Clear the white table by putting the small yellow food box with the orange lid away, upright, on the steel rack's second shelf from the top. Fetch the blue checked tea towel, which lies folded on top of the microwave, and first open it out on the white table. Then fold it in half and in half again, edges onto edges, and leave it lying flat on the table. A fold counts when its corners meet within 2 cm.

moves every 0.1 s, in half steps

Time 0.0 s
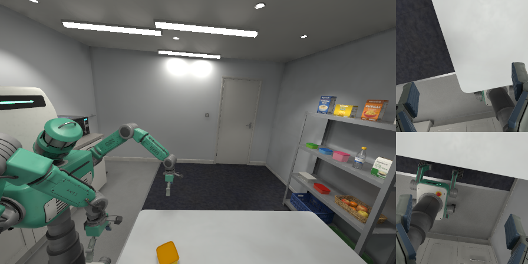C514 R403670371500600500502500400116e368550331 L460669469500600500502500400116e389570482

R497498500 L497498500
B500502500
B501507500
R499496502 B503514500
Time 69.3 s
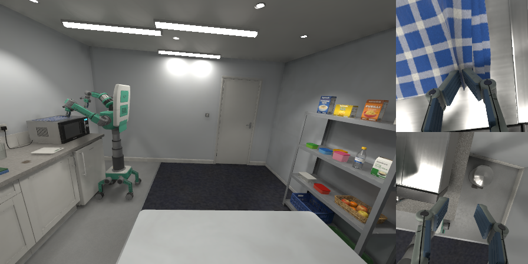C514 R073579812476597498493500600040e132549880 L055608748475597498492500600004e126557687

L502502497500500500500
hold
hold
hold
hold
hold
hold
hold
hold
hold
L502504497
hold
L502502497
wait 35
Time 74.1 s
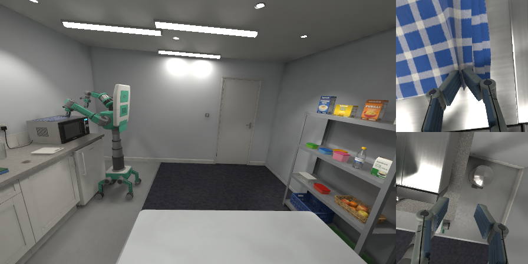C514 R073579812476597498493500600040e132549880 L055608748475597498492500600004e127557687

L502488494
L500478487
L498458476
L495446464
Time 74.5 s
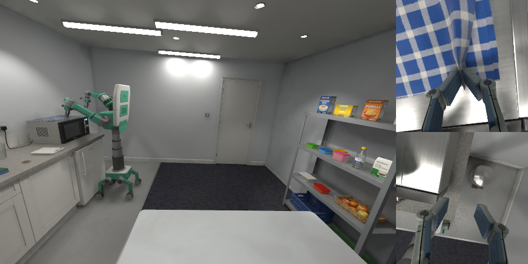C514 R073579812476597498493500600040e132549880 L054602745475597498492500600004e128556687

R505496496 L490448443
L485464427e503506470
L483482413e499514457
L481498411500500500503
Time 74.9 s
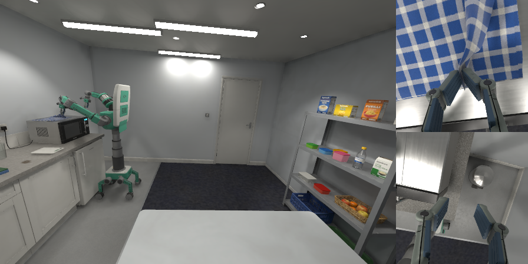C514 R073579812476597498493500600040e132549880 L050596731475597498492500600004e129555680

L483510418
L488518432500500500516
L496516455
L499510474500500500526
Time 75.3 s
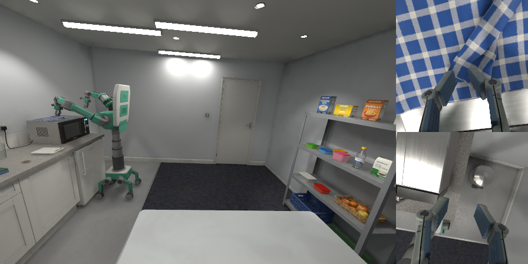C514 R073579812476597498493500600040e132549880 L047600719476597498492500600024e131557672

L502502491
hold
hold
L504494501
L507484508
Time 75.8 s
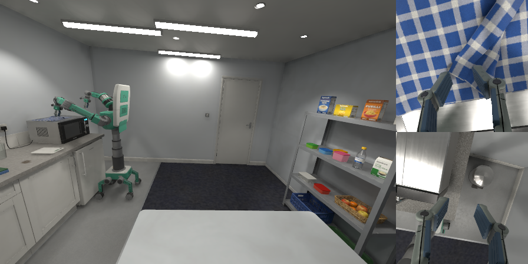C514 R073579812476597498493500600040e132549880 L047600718476597498492500600033e131557671

L511472518
L521456543e496490532
L530450564500500500497e498484543
L537466585e496484552
